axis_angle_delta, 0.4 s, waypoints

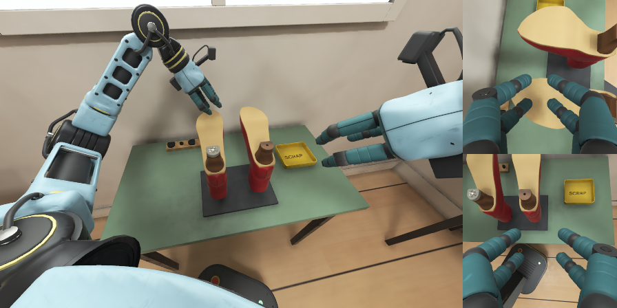R 351 -85 1118, 40 33 -86, 53 -85 -8, 45, tips 19 -31 131, 19 30 131, -19 30 131, -19 -30 131. L 513 229 1045, 28 -41 -87, -82 -57 0, 19, tips 19 17 131, 19 -18 131, -19 -18 131, -19 18 131. Base. Head 20 48. Camera 128 27 1297, 63 23 -74, 34 -94 0

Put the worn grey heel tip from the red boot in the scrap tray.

right position: 1.4 10.7 -2.1; rotation: -0.80 0.59 -0.10 3.5; gripper: 5.2; thumb: 0.0 -0.3 0.0; index: 0.0 0.4 0.0; middle: 0.0 0.4 0.0; ring: 0.0 -0.4 0.0
left position: 0.0 0.1 0.0; rotation: -0.98 -0.05 -0.21 0.1; gripper: 0.5; thumb: 0.0 -0.4 -0.1; index: 0.0 0.7 -0.2; middle: 0.0 0.7 -0.2; ring: 0.0 -0.7 -0.2
base: 0.0 0.0 0.0
